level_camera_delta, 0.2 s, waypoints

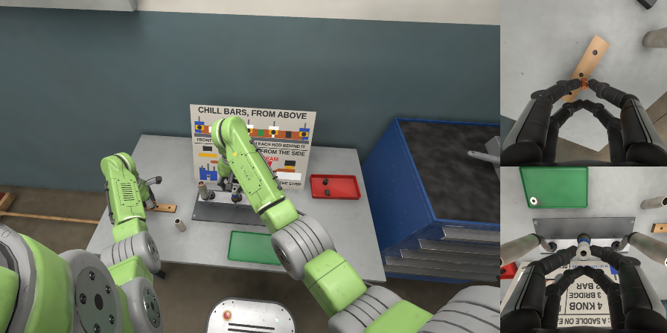R -49 675 395, 0 100 0, -100 0 8, 13, tips 18 -14 146, 18 15 146, -18 5 146, -18 -5 146. L -394 819 394, 0 100 0, 41 0 -91, 9, tips 19 13 146, 18 -12 147, -18 -6 145, -18 6 145. Base. Head 5 55. Camera 1647, 0 82 57, 100 0 0

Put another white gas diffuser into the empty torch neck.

R500503500500500500487t500512495i500482493m500480489r500519490 L500500500500500500491t500491496i502513494m500511495r500489495 B500500500 E500500
